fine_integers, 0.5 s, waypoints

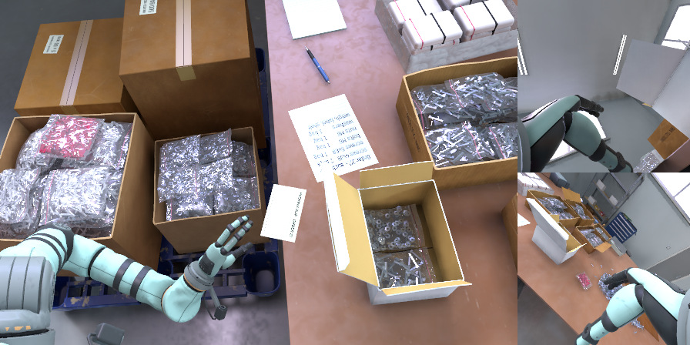R 397 80 350, 0 0 -100, 100 0 0, 81, tips 13 -10 103, 18 89 104, 3 89 105. L 398 395 62, 79 59 -16, -11 -12 -99, 81, tips 13 10 103, 18 -89 104, 3 -89 105. Camera 501 58 941, -7 48 -88, 99 -5 -11
39722,7963,34990,-22190,-22225,45,8060,1260,-1024,10333,1784,8897,10429,338,8945,10526,39787,39464,6194,-16048,7689,-7010,8060,1277,1040,10322,1775,-8914,10422,332,-8932,10545

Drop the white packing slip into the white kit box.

39746,7963,34966,-22192,-22224,28,8060,1259,-1023,10334,1785,8896,10429,337,8945,10527,40667,40232,27,-15624,8078,-7038,8060,1279,1057,10367,1769,-8898,10412,368,-8919,10563
